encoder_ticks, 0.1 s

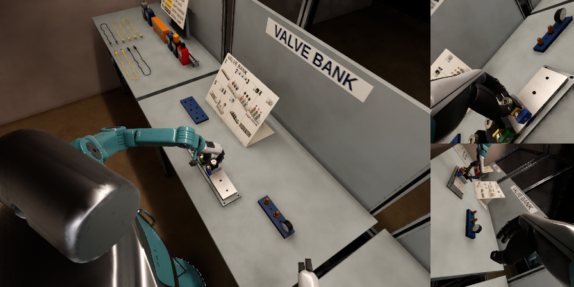R joints 7 28 8 111 71 -63 -60, 480 -259 173, 50 18 -84, 45 78 44, 30, tips 15 24 125, 24 69 125, 6 69 125. L joints 21 48 -29 116 32 -70 32, 458 270 107, 0 0 -100, -99 14 0, 18, tips 17 -31 124, 23 -63 125, 6 -64 125. Torso joints 409. Base. Camera 182 -229 977, 30 53 -79, 87 -49 0
2126,2370,2142,3311,2857,1332,1369,30,15,24,125,24,69,125,6,69,125,2287,2593,1714,3363,2413,1251,2414,18,17,-31,124,23,-63,125,6,-64,125,409,0,0,2048

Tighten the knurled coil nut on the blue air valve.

2126,2370,2141,3311,2856,1332,1370,30,15,24,124,24,69,126,6,69,125,2347,2667,1670,3275,2712,1389,2027,3,15,-39,122,23,-59,124,6,-61,123,409,0,0,2048
